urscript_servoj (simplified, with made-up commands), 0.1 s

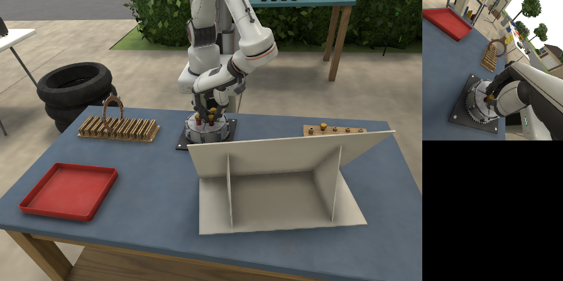R joints -28 30 87 -67 117 92, 553 131 102, -13 -5 -99, -16 -98 7, 9, tips 20 51 176, 34 79 177, 9 82 177, -14 61 80, -31 59 73. Torso joints 475. Base. Camera 1304 316 636, -75 -19 -64, -19 98 -7
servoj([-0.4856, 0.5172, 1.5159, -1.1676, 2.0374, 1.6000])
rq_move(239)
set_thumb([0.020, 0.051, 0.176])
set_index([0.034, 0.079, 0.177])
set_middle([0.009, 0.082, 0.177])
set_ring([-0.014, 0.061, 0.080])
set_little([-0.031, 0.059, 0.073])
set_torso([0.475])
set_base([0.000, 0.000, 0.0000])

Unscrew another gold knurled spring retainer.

servoj([-0.5487, 0.3489, 1.7680, -1.1819, 1.6679, 1.5401])
rq_move(255)
set_thumb([0.022, 0.076, 0.167])
set_index([0.031, 0.069, 0.173])
set_middle([0.009, 0.073, 0.173])
set_ring([-0.014, 0.062, 0.079])
set_little([-0.030, 0.059, 0.073])
set_base([0.000, 0.000, 0.0002])
